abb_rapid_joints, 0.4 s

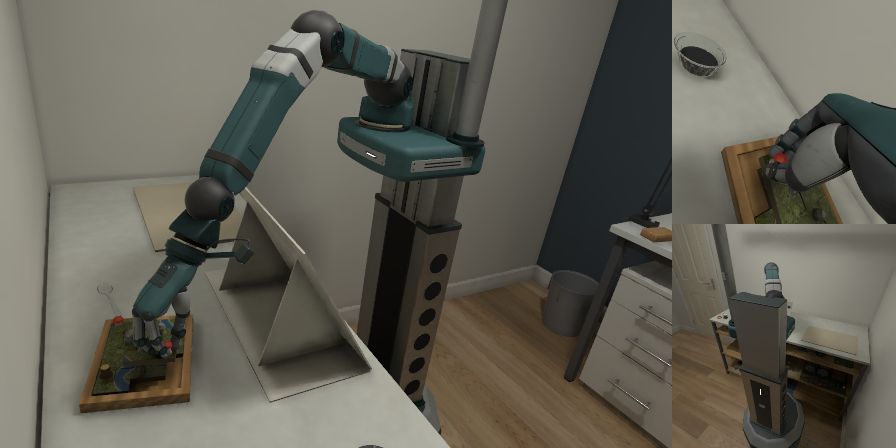R joints -29 67 71 6 6, 666 360 79, -4 5 -100, 91 42 -2, 6, tips 15 34 124, 21 55 126, 4 55 125. Torso joints 784. Base. Camera 758 982 584, -47 -78 -42, -87 48 10
MoveAbsJ [-29.2,66.9,71.1,5.7,5.8], vmax, fine, tool0;
g_MoveTo 5.8;
Set_thumb [14.8,33.8,124.3];
Set_index [20.8,54.5,125.7];
Set_middle [4.2,54.7,125.0];
Set_torso [783.8];
Set_base [0.0,0.0,0.0];

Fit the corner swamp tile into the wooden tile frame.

MoveAbsJ [-31.1,70.9,66.6,5.8,6.1], vmax, fine, tool0;
g_MoveTo 0.0;
Set_thumb [15.6,43.8,121.3];
Set_index [20.2,47.7,123.4];
Set_middle [4.4,51.0,123.2];
